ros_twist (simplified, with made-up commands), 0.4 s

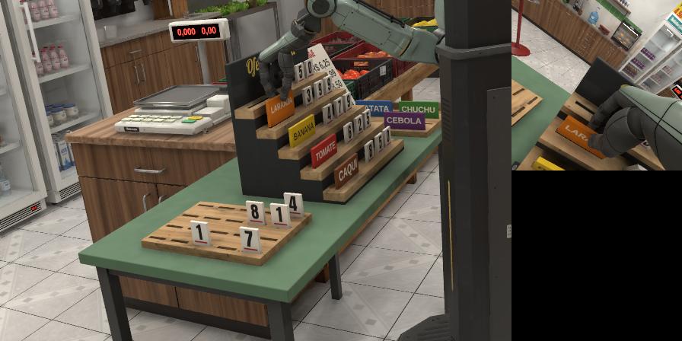R 156 458 1029, 1 4 -100, 64 77 4, 3, tips 19 45 149, 31 66 150, 8 67 150, -13 51 67. Base. Camera -1482 641 1391, 95 -6 -32, -10 -99 -13

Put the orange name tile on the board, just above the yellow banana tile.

twist: {linear: {x: -0.001, y: 0.002, z: -0.013}, angular: {x: 0.00, y: 0.00, z: 0.00}}
gripper: {position: 0.000}
thumb: {thumb_x: 0.000, thumb_y: 0.000, thumb_z: 0.000}
index: {index_x: 0.000, index_y: 0.000, index_z: 0.000}
middle: {middle_x: 0.000, middle_y: 0.000, middle_z: 0.000}
ring: {ring_x: 0.000, ring_y: 0.000, ring_z: 0.000}
cmd_vel: {linear: {x: 0.000, y: 0.000}, angular: {z: 0.000}}
